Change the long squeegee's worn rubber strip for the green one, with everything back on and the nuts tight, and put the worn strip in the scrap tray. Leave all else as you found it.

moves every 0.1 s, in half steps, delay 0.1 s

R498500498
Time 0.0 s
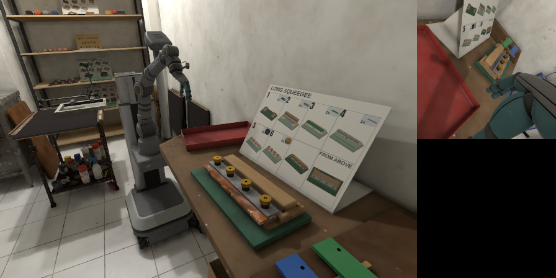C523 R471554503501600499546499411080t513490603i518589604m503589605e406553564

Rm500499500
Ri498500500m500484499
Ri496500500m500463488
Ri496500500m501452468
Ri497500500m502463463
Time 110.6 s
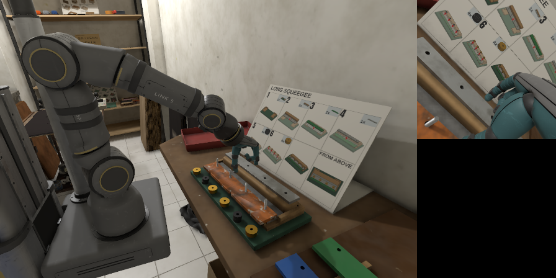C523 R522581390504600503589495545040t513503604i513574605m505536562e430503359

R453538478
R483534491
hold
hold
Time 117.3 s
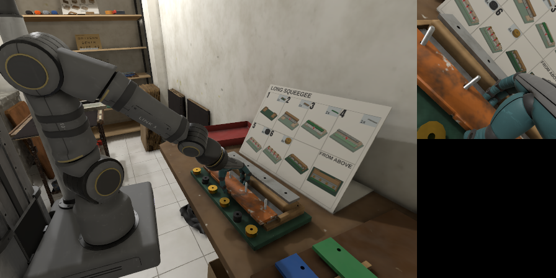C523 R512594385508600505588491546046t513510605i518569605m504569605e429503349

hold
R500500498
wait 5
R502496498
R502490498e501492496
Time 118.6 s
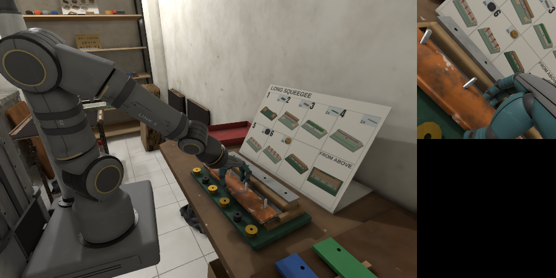C523 R512592385508600505589491546046t513510605i518568605m504569605e429502348

hold
hold
hold
R502496498
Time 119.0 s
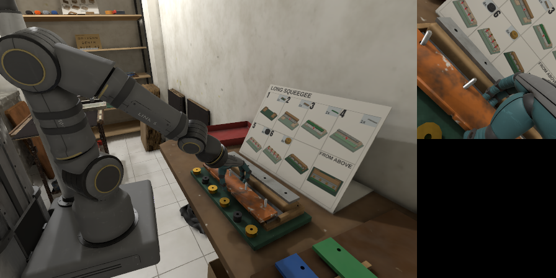C523 R512592385508600505589491546046t513510605i518568605m504569605e428501348

R502486498e500488502
R502476500e500476502
R502472500e502470500
R500480500e502478500
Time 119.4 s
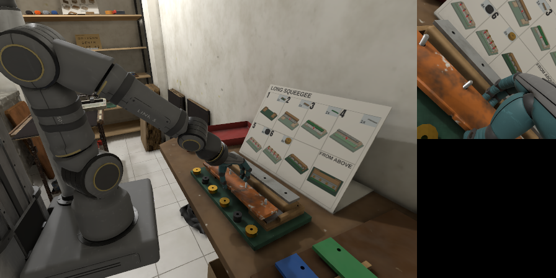C523 R512589385508600505588491546046t513510605i518568605m504569605e428500348

Re500490500
hold
hold
hold
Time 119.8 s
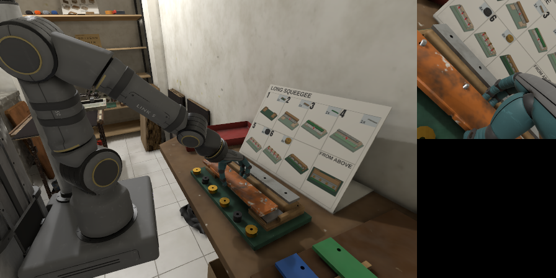C523 R512588385507600505588491546046t513510605i518568605m504569605e428497348

R502494500
R502482500e500484500
R502470500e500470500
R502464500e502462498
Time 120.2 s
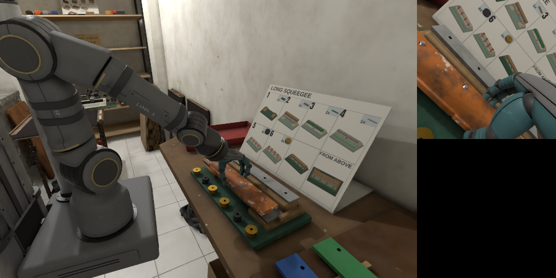C523 R512586385508600505589491546046t513510605i518568605m504569605e428497348

R500474500e502470498
R500486498e502484500
Re500494500
hold
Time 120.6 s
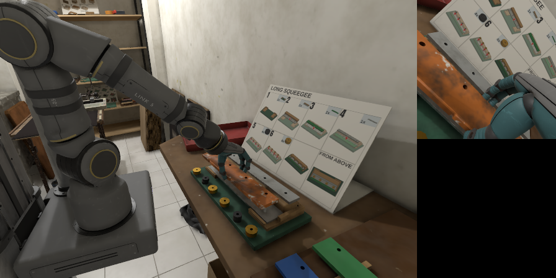C523 R512582385508600505589491546046t513510605i518568605m504569605e429492348

R502498500
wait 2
R494488511500494500500
R483480527500488500500
R463478559500476500500
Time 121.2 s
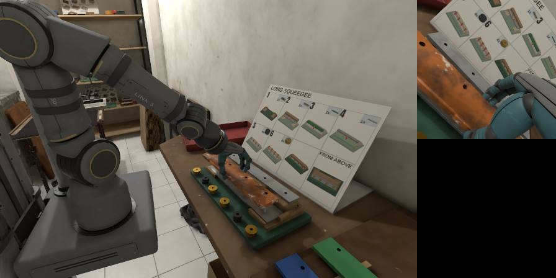C523 R512582385508600505588491546046t513510605i518568605m504569605e428492348

R448484586500466502500
R436488609498456502500
R429490617498452502500
R426490621498452502500
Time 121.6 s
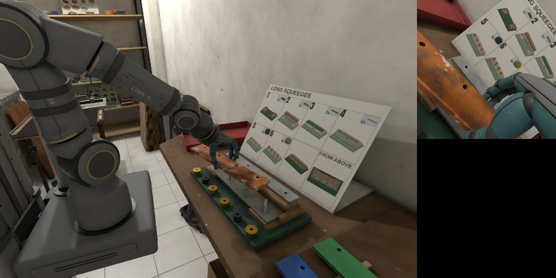C523 R505579397506600505579492560046t513510605i518568605m503569605e425492348

R428490623497452504500
R431492626497452504500
R435494631498450502500t503529493i498481496m501490498
R442494634500450502500
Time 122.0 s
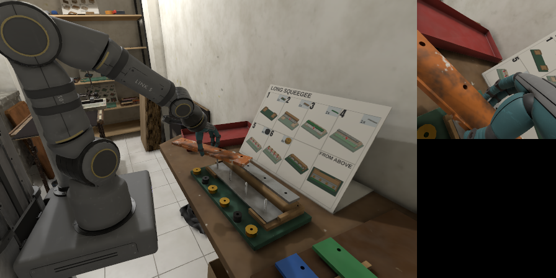C523 R493578417504600504560494580046t513510605i518568605m503569605e428491350

R452494636500452502500
R461496639500452502500
R467498642500452502500
R469498645500452502500
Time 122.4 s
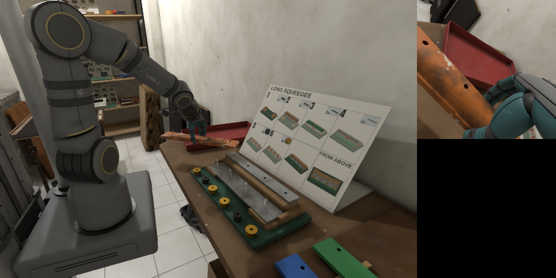C523 R484578438502600503536496593046t514510605i517568605m504569605e434490362

R473494643500454502500
R486494638500456502500
R506498629500460500500t501528494i500481497
R539508616500468500500
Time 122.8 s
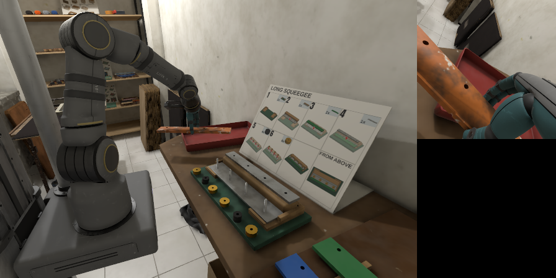C523 R479577459500600502514498599046t514510605i517568605m504569605e435494383

R566516601500478500500
R587524584502488500500
R597530572502494500500
R605530563
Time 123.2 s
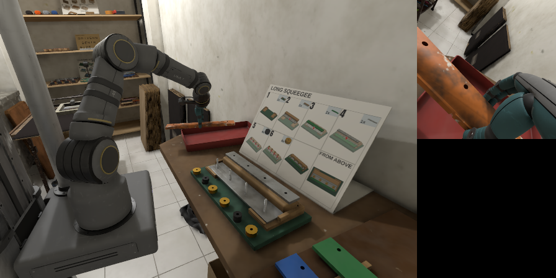C523 R487579479499600500495500600046t514510605i517568605m504569605e442505401

R603526559t500528493
R591520546
R571516533
R546510516
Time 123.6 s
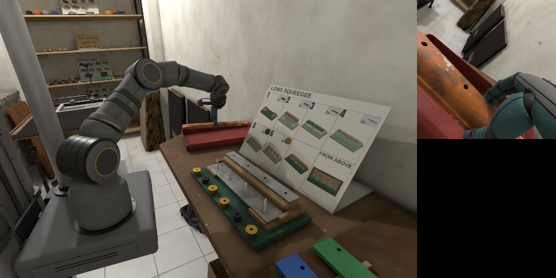C523 R503584490499600500494500600046t513510605i517568605m504569605e455521411

hold
hold
hold
hold
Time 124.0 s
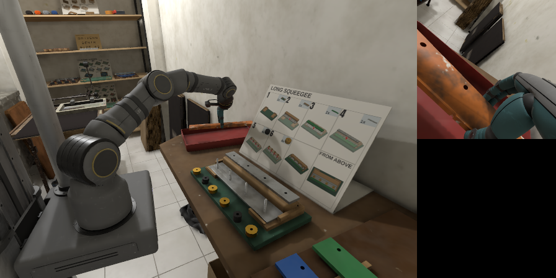C523 R509586492499600501494499600046t513510604i517568605m504569605e459527412

hold
hold
R498496498
hold
hold
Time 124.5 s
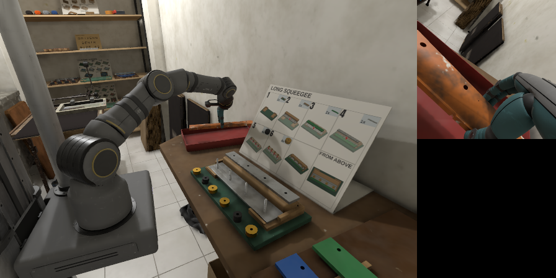C523 R509586492499600501494499600046t513510604i517568605m504569605e459527412

hold
R500516498
R500536498
R501560496
R501568496
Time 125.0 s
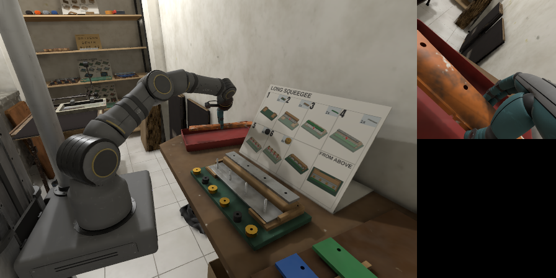C523 R509588492499600501494499600046t513510604i517568605m504569605e459528413

R499564496
R499548496
R500528498
R500512498
